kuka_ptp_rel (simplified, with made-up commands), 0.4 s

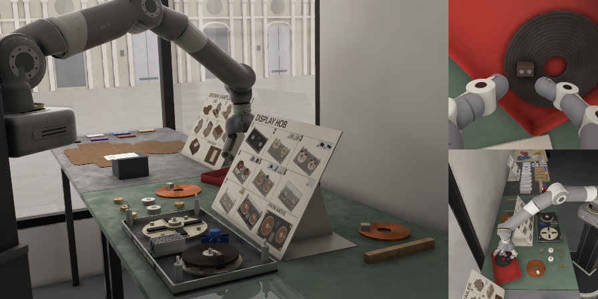R joints 12 67 -12 61 -4 60 18, 735 -237 921, 2 -4 -100, 51 -86 4, 28, tips 0 -28 175, 30 104 172, 0 23 178, -30 104 171. Torso joints 896. Base. Camera -724 -929 1292, 87 46 -19, 46 -89 -4

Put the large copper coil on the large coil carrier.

PTP_REL {A1 -8.83, A2 -9.32, A3 -3.51, A4 17.24, A5 7.50, A6 -6.68, A7 20.95}
GRIP(30.4)
SET_index({index_x 0.0, index_y 12.3, index_z -9.2})
SET_ring({ring_x 0.0, ring_y 9.7, ring_z -7.4})
